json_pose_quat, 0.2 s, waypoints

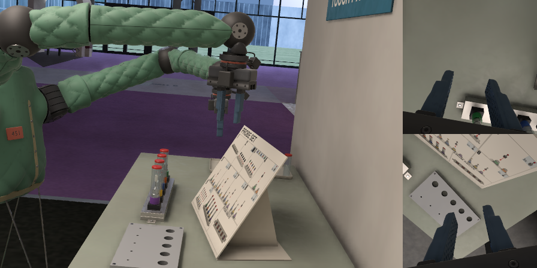R 951 -245 1182, 0 0 -100, 99 -16 0, 34. L 773 282 1042, 4 1 -100, 30 -95 0, 42. Base. Camera 1301 -1466 1375, -32 93 -19, 94 34 8
{"right": {"position": [0.951, -0.245, 1.182], "rotation": [0.001, -0.760, -0.650, -0.002], "gripper": 0.034}, "left": {"position": [0.773, 0.282, 1.042], "rotation": [0.003, -0.988, -0.152, -0.019], "gripper": 0.042}, "base": [0.000, 0.000, 0.000]}

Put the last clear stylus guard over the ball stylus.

{"right": {"rotation": [0.002, -0.760, -0.650, -0.002]}, "left": {"position": [0.806, 0.329, 1.035], "rotation": [0.004, -0.988, -0.152, -0.024]}}
